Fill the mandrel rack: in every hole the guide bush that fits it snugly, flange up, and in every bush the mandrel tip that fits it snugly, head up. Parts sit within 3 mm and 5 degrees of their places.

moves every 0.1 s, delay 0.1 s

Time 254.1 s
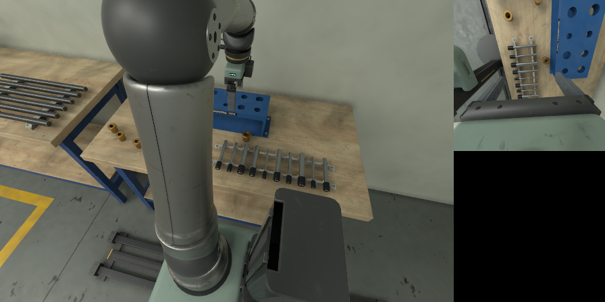C553 R508606382500600500523500597110e487521298

hold
R500500501500501500500
R501501501501503500500
R502506503502508501500
R504512505502513502500
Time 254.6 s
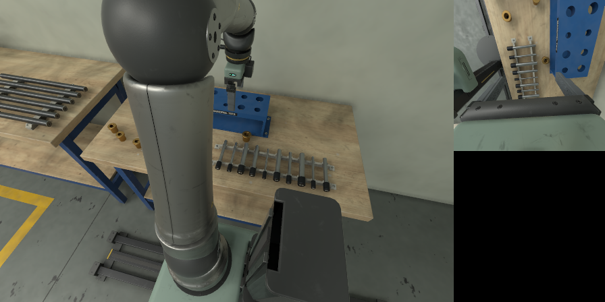C553 R508606382500600501527499596110e487521298

R505517507503516502500
R505519507504517502460
R505519507504518502460
R506520508503518502461
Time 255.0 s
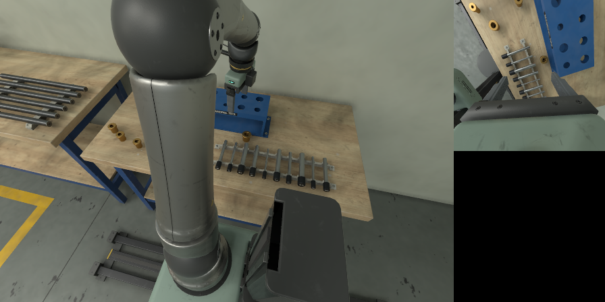C553 R510614385497600506550496587077e488521301

R506520508503518502500
R506519508504518502500
R506519507504518502500
R506519507504518502500
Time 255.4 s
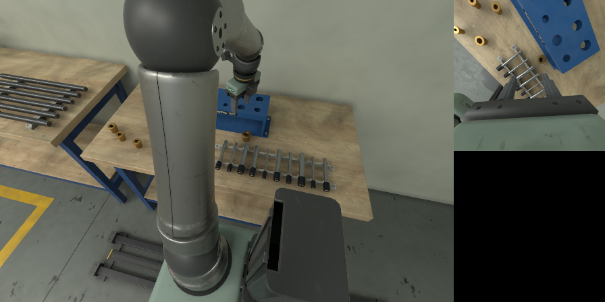C553 R513623389497599512572494569053e488523305

R505519508504518501500
R506520508504518502500
R506520507504518502500
R507519507504518502500
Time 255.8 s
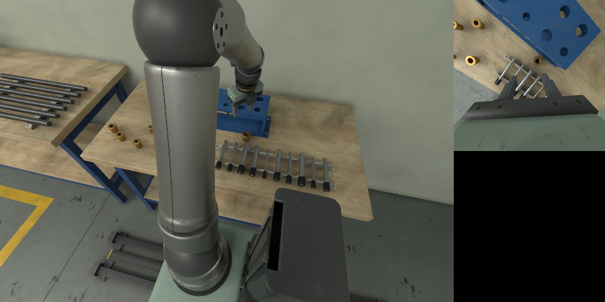C553 R515631392498598518588493546053e489525310

R506519508504517502500
R506520507503517502500
R506520507503518502500
R506521507504518502500
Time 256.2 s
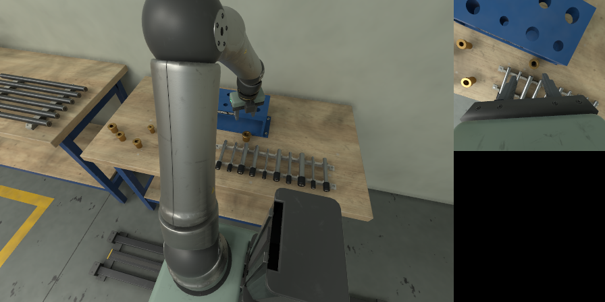C553 R518640395501597523598494521053e489527315

R506524508504518502500
R506528507504518502500
R507531507504518501500
R507532507504518501500
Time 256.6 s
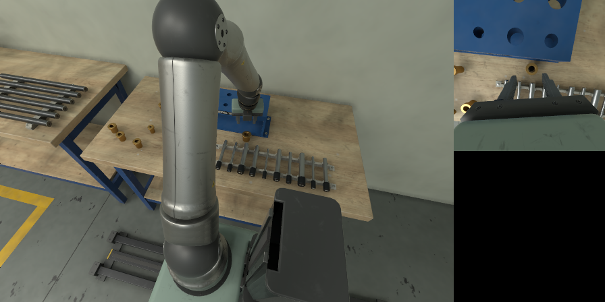C553 R521652399505596528600497493053e489532323

R506531506503516502500
R505529504502513502500
R503525503502508501500
R500520502
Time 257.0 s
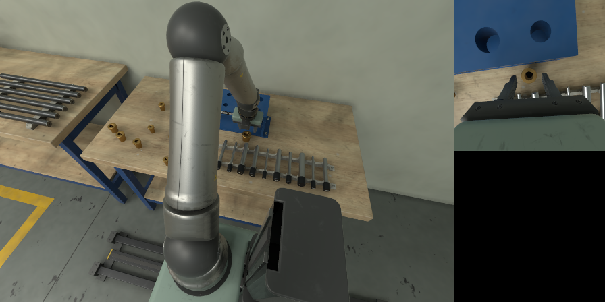C553 R523665401509595530596500471053e490538332

R500513500
R500505500
hold
hold
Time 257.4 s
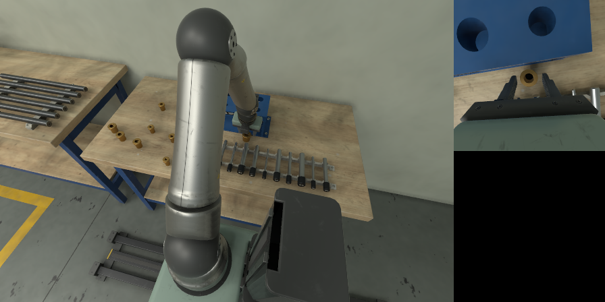C553 R523670401510595531595500470053e493541335

R499501500
R499506501
R499511501
R499510501
R500505500
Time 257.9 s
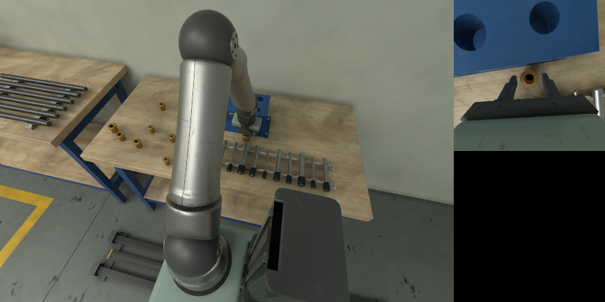C553 R523672401510595531595500470053e494543337

R500502500
hold
R500500500
R500499500500500500460
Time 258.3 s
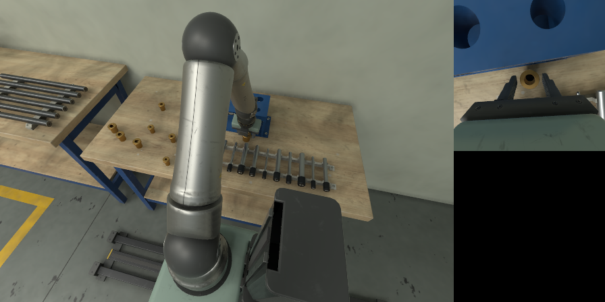C553 R523674402510595531595500470053e494543338

R500499500500500500460
R500500500500500500460
R500500500500500500490
R500499500500500500490
R500493500500500500490
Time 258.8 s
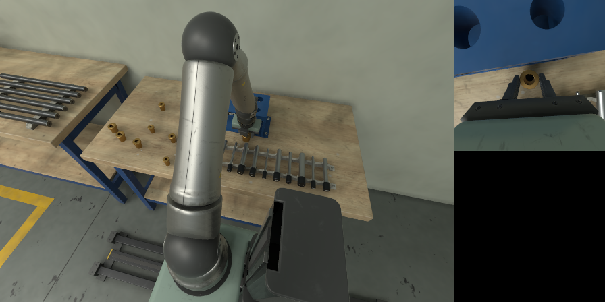C553 R523673402510595531595500470041e494543337

R500483500
R500468500
R500456500
R500450500
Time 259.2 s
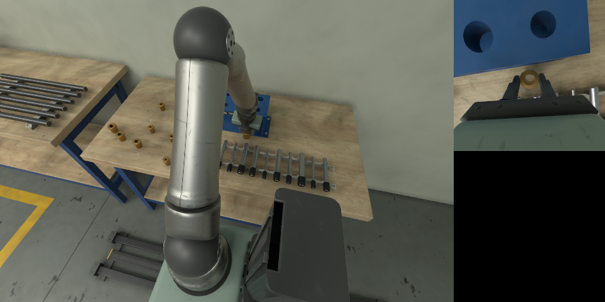C553 R523666401510595531595500470041e491539333

R500449501
R502450503
R504453507
R508464517
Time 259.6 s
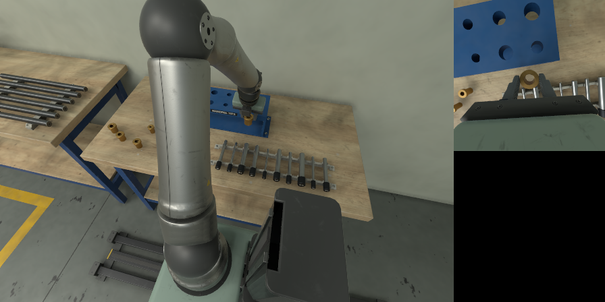C553 R523644402510595531595500470041e484531322

R512476527
R517488537500501500500
R520495544
R521500546
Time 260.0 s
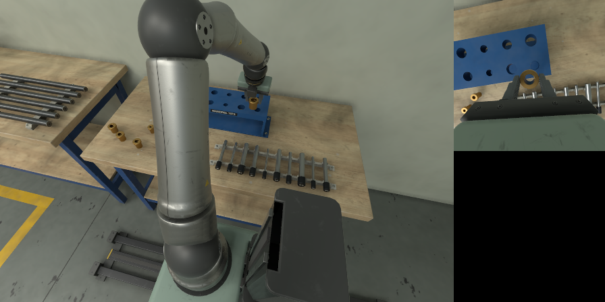C553 R528632413510595530595500469041e484533326

R520503542
R515506532
R510509521
R505511509
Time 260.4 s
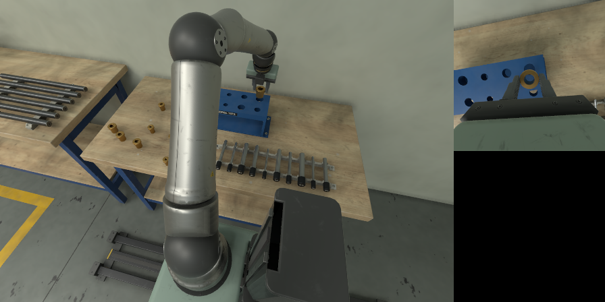C553 R536634431510595530595500469041e489545340

R501513503
R500508500
hold
hold
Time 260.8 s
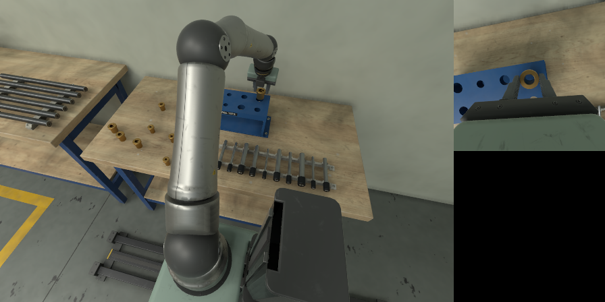C553 R538639433510595531595500469041e490548343

hold
R499503501
R499507501
R499509501501500500500
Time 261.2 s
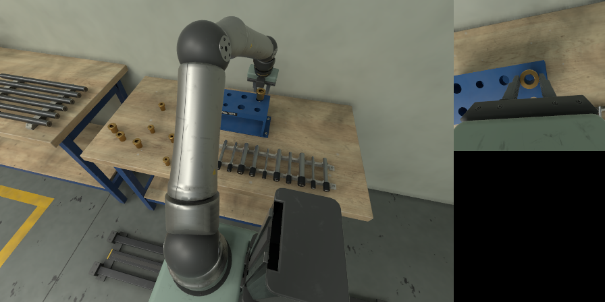C553 R537640434510595531595500469041e490548343

R499508500
R500510500
R500513500
R500513500
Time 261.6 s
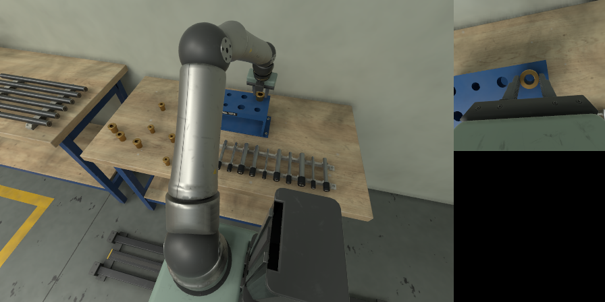C553 R537644434510594531595500469041e491550344

R500510500
R500506500
hold
hold
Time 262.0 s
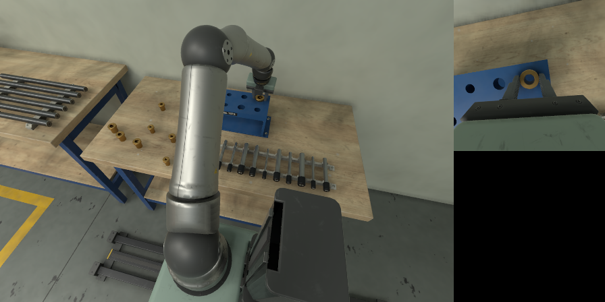C553 R537648434510594532595500469041e491551345

R499501500500500500510
hold
R500500500
hold
R500496500
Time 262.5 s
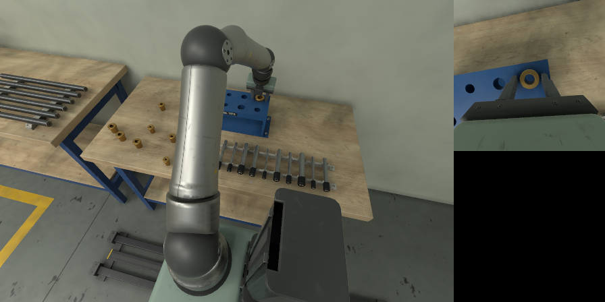C553 R537648434510594532595500469051e491551345

R500489500
R497484499500500500495
R491485497499499500500
R480489494499498500500
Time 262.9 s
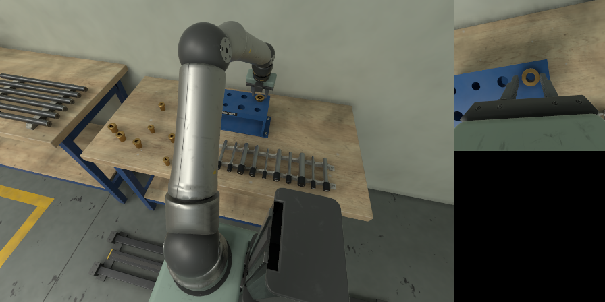C553 R536643433510594532595500469046e490550344

R465493489499497500500
R454497485499495500500
R450500485499494500500
R449502484498495500500
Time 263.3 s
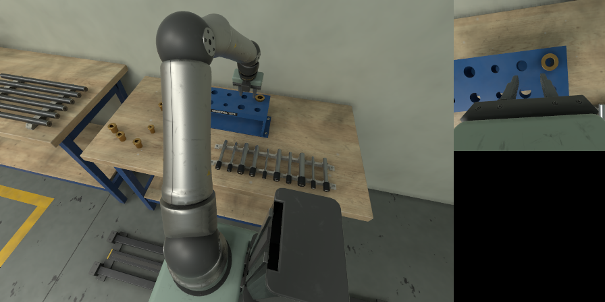C553 R520641428508595531597500475046e483543338

R448502484498495500500
R449502484498494501500
R450503484498494501500
R449503484498495500500
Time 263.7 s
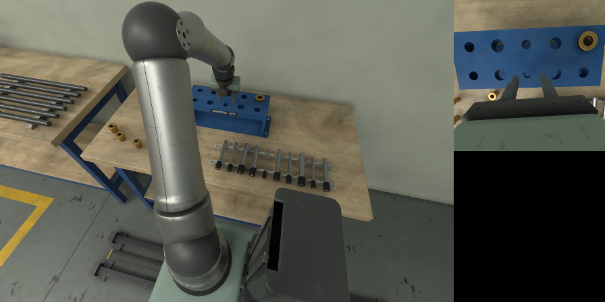C553 R498642421505596529599500483046e474538331

R448504484499495500500
R451510485499495500500
R455519486498495501500
R458528488498495501500
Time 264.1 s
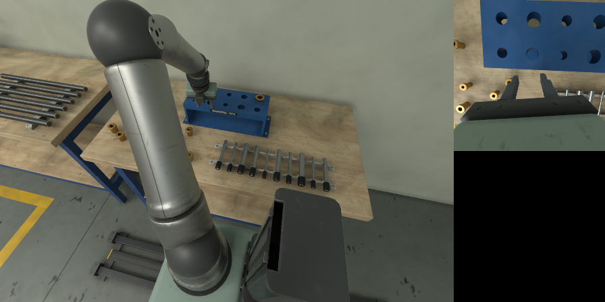C553 R476645414503596528600499491046e465535325

R464536488499496500500
R470539490499497500500
R476537492499497500500
R484531495
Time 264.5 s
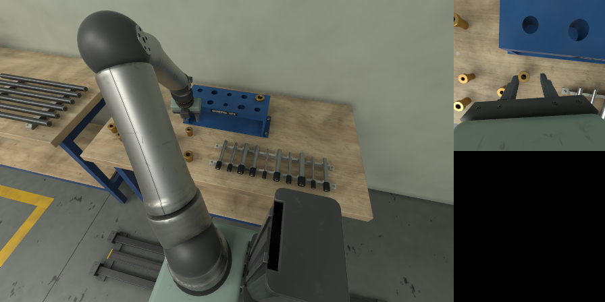C553 R461661409501597526600500497046e458540329

R493524498
R499515499
R500506500
hold
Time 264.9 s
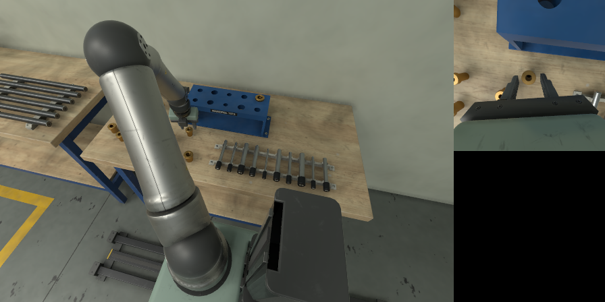C553 R458670408501597526600499498046e455545333

hold
hold
R500506500
R500511500
R500510500
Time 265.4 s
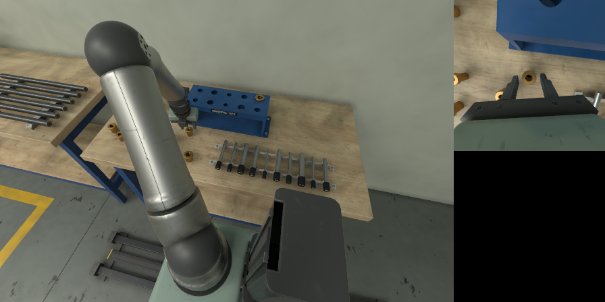C553 R458671409501597526600500498046e455545334

R499505500
R500502500
R500501500
R500500500500500500460
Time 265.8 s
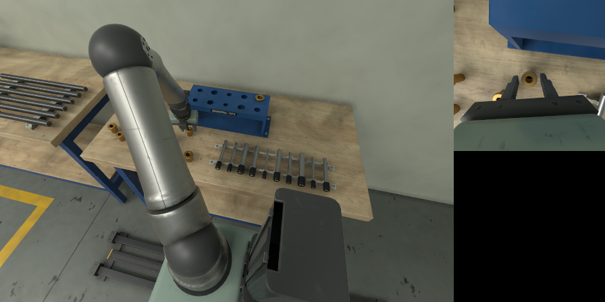C553 R457673409501597526600500498046e455547336

R500500500500500500460
R501500500500500500467
hold
R500499500
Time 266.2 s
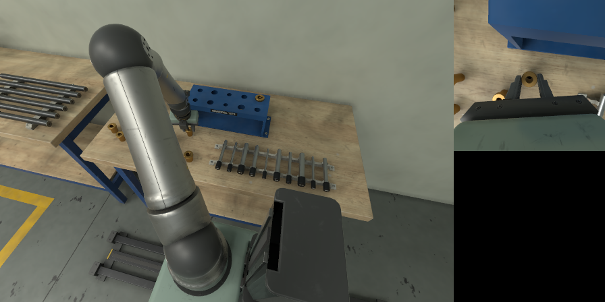C553 R457674408501597526600500498033e455547336

R500493500
R502485500
R509477500
R516470502500501500500
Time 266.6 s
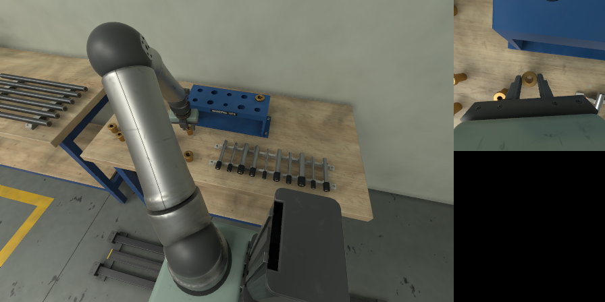C553 R458671408501597526600500498033e455545334

R524464502
R529460503500502500500
R532459503
R531459503500502500500
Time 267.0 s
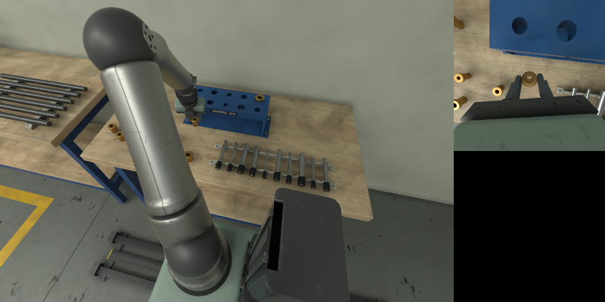C553 R468655409501597526600500496033e461538327

R533461503500502500500
R535466504500502500500
R542476504500503500500
R547487504500503500500
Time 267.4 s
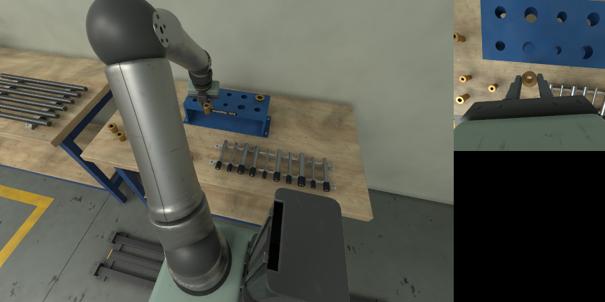C553 R482639411502597526600500493033e469532321

R550494505500503500500
R551498505500503500500
R551499505501503500500
R551499505501503500500
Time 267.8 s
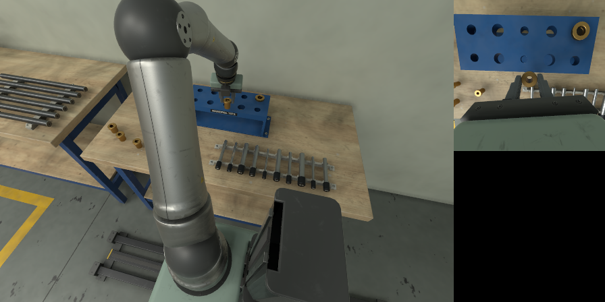C553 R504635413503597525599500488033e477532324

R550499505500503499500
R548500504500503499500
R539502503500503500500
R528503503
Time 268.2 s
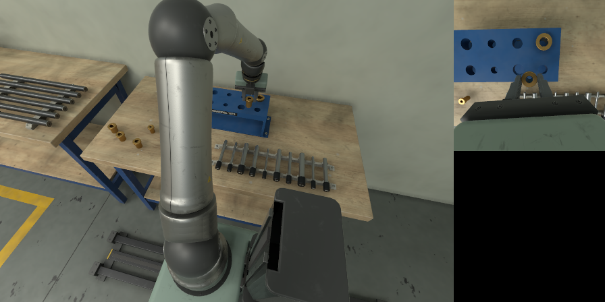C553 R526635415504597525599500484033e486536329

R513507501
R504510500
R500508500
R500503500
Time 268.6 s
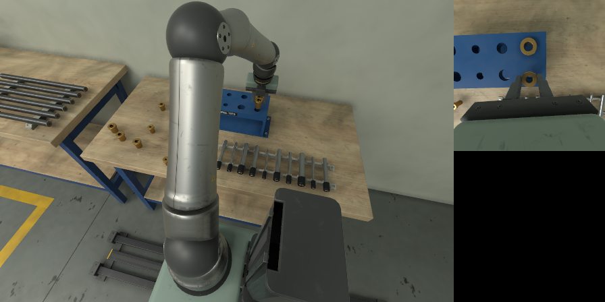C553 R533638416505597526598500482033e490538332

hold
hold
R500503501
R500506501
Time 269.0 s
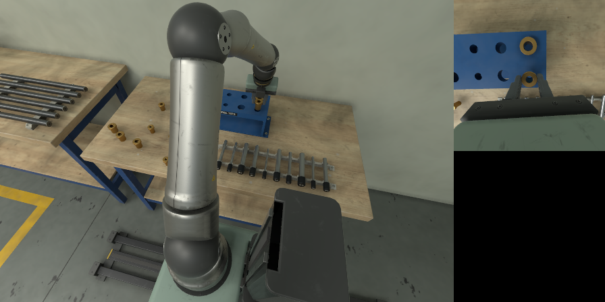C553 R533639416505597526598500482033e490539333

R500508501
R499508500
R499511500
R500514501
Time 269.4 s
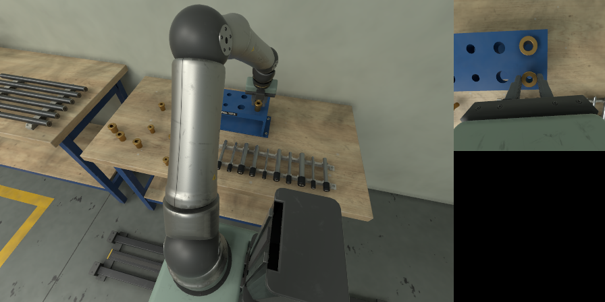C553 R533642416505597526598500482033e490540334

R500514500
R500510500
R500505500
R500502500
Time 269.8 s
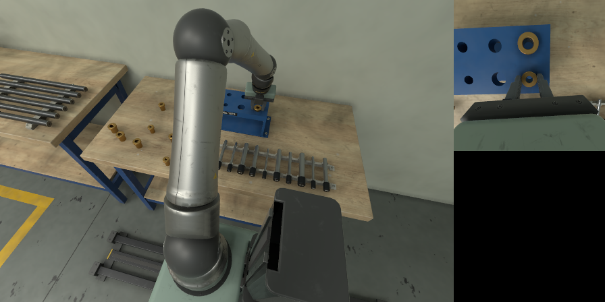C553 R533648416505597525598500482033e491542336

hold
hold
R500501500500500500510
hold
hold
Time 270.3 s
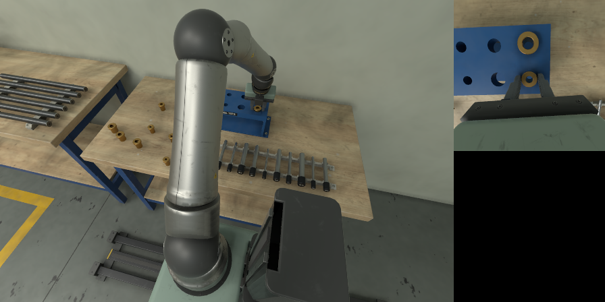C553 R533648416505597526598500482043e491542336

hold
R500496500
R500489500
R494487497
R484490491500499500500
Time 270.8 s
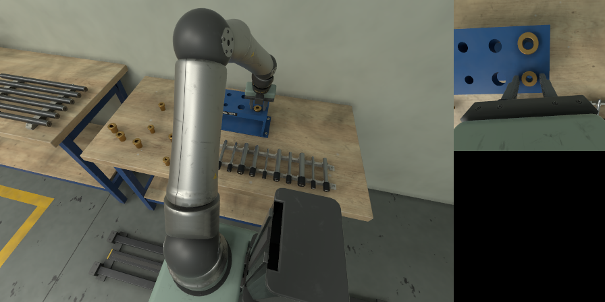C553 R533646416505597526598500482043e491541336

R471495483500497500509
R461501477500496500500
R454507473500496500500
R452512472500496500500
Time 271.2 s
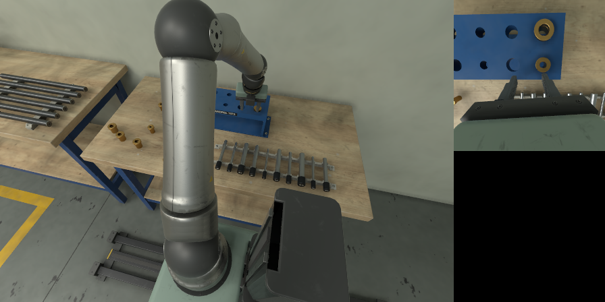C553 R522644409504596526599500486052e486535328

R453515473500496500500
R454516473499496500500
R453516473499496500500
R453516473500496500500
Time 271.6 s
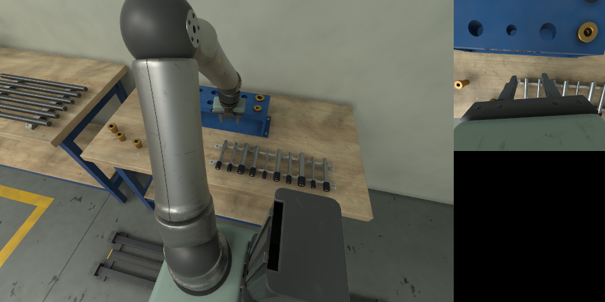C553 R501650397502597526600500492052e478530320

R454517473500496500500
R454517473500496501500
R453516473500495501500
R454516473500496500500
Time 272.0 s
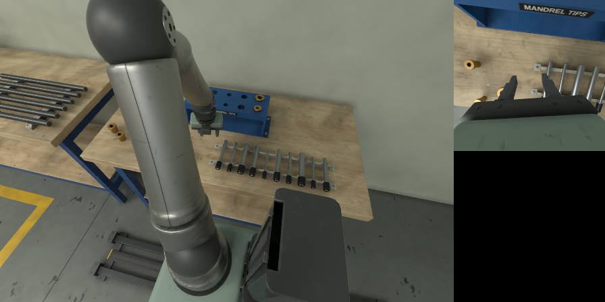C553 R480657385501596527600500498052e472528316

R459516476499497500500
R469516481499497500500
R480516488
R491517495
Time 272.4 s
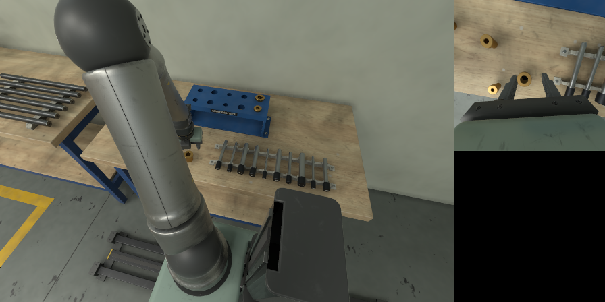C553 R463665375499597526600500504052e464529314

R498514499
hold
hold
hold
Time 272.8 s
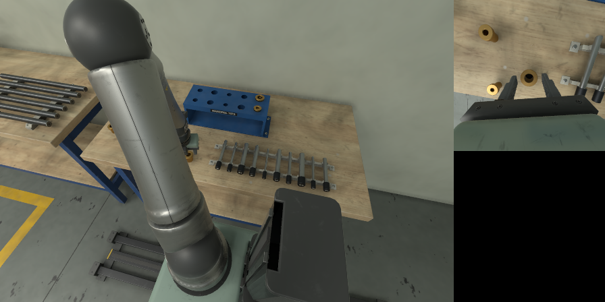C553 R461670373499597526600500504052e463532319

hold
R500506500
R500512500
R500511500
